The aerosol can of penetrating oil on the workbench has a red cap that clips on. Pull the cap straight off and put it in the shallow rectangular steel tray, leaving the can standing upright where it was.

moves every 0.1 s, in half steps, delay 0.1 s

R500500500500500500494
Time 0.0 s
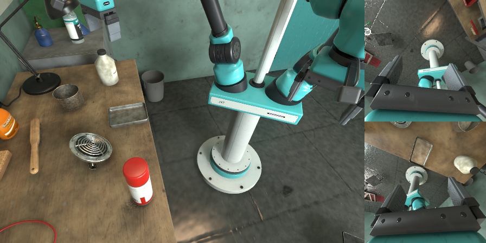C548 R442574407499600500425500566094 L575575326501600501424500565094

R504504488500496500500 L489508498498502504500
R510510472498490501500 L471520495495506510500
R515518453497484499500 L451534491492512517500
R520524435496480500500 L433546488489516524500
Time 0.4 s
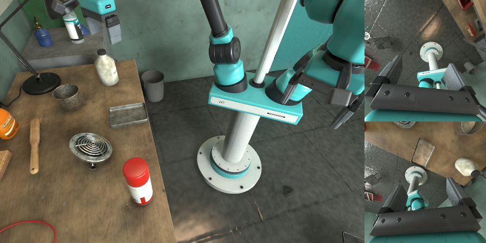C548 R443576403499600499421500562088 L570578325496600498426498568094

R524526426496476500500 L425552486488518526500
R525526424496476500500 L423554488487518528500
R524528426496476500500 L422554486487518528500
R524528426496476500500 L423552488488518529500
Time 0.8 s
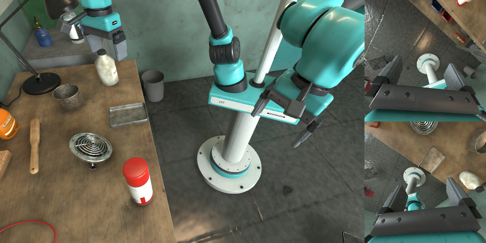C548 R448582387499600496412501547088 L554590322476597491437492577094

R524528426496476500500 L425552486486518530500
R524530426494474502500 L425554486485518529500
R523530428494476502500 L426554488487516528500
R525528427496476500500 L427554490488516529500
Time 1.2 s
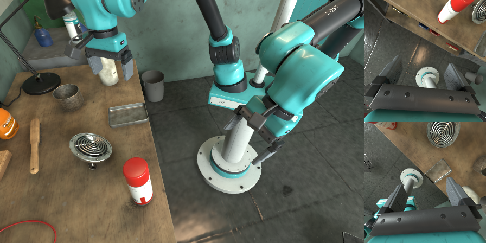C548 R454588370500600492404502529088 L537601319455588486451488586094

R525528427496476500500 L427554490488518529500
R523530428496476500500 L427554490487518528500
R524532426496476500500 L427556490487518528500
R524532426494476502500 L430556490487518528500
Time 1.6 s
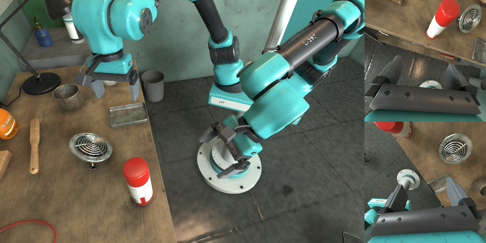C548 R459595354501599490401502510088 L521613317436575486466488593094

R525534427494476502500 L430556490487518528500
R524534430496476500500 L431556492488518529500
R523534428496476500500 L432558494488518529500
R521534429496476500500 L435558494487518528500
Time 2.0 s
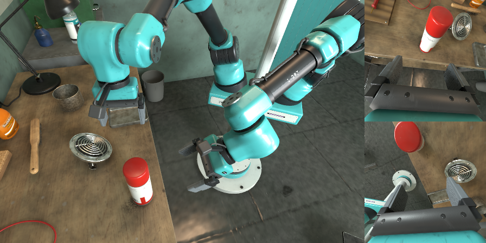C548 R464602338503599486400501491088 L505626315420559490481491598094

R520536435496476500500 L437556495487516528500
R518534443496480500500 L447552496489514524500
R515526457496486500500 L461538499491512520500
R511520469498488501500 L471528499495510515500
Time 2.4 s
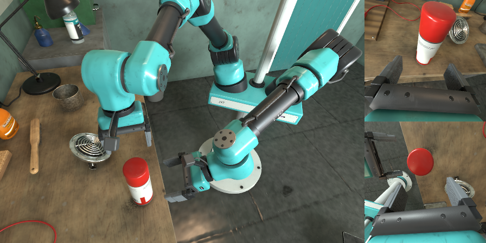C548 R469610324505599484403500475088 L493638315410543495493498600094

R505512482498492501500 L483518499497506509500
R500506493 L493508500
hold
hold
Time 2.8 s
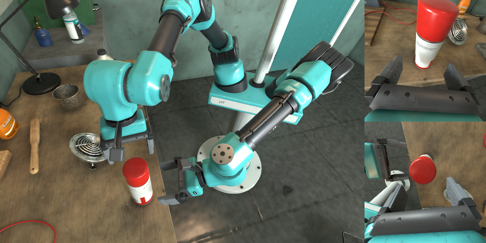C548 R470612321505598483404500471088 L490641314407537497497500600094

R500502500 L497502499
R505510492 L484514501
R506522484 L467526504
R507534481 L453532504
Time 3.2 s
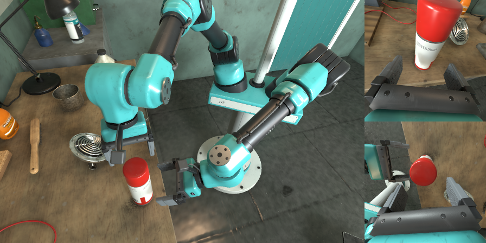C548 R470614320505598483404500471088 L487643314407538497497500600094

R507540481 L443532501
R508540483 L443530501
R506532487 L451522501
R502524492 L462514500
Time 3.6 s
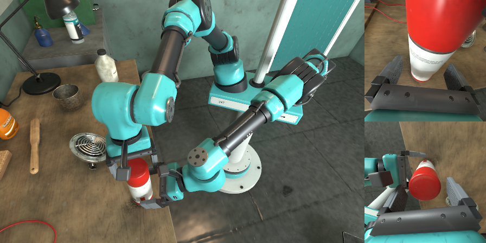C548 R472622316505598483404500471088 L475649315407538497497500600094

R501518494 L476508499
R501508497 L489502498
hold
hold
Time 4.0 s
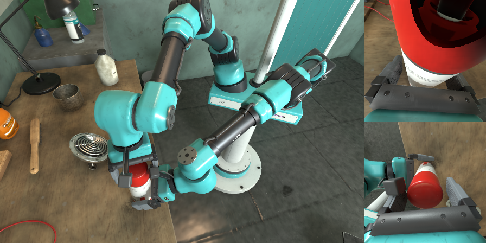C548 R472625315505598483404500471088 L471651315407538497497500600094

R500500500500500500460 L500500500500500500460
R500500500500500500460 L500500500500500500460
R500500500500500500460 L500500500500500500460
R500500500500500500466 L500500500500500500465
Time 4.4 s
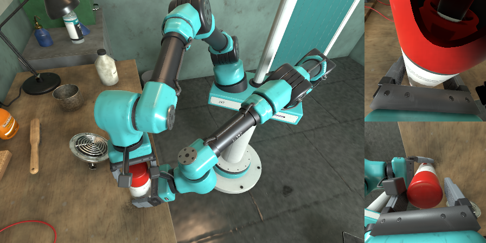C548 R472625315505598483404500471075 L471651315407537497497500600075

hold
hold
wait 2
R500494500 L500502500
R500490500 L500504500
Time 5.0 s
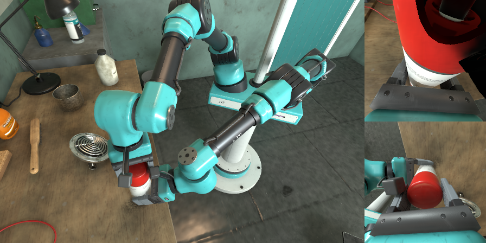C548 R472625315505598483404500471065 L471651315407537497497500600065

R500482500
R500478500
R500470500
R500464500
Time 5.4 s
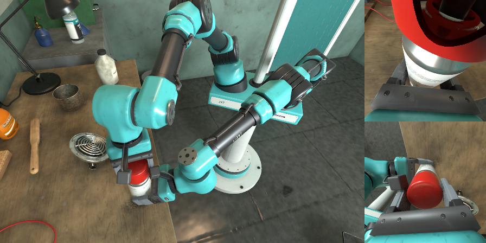C548 R472621315505598483404500471065 L471651315407537497497500600065

R500462500 L500502500
R500466500
R500480500 L500500500
hold
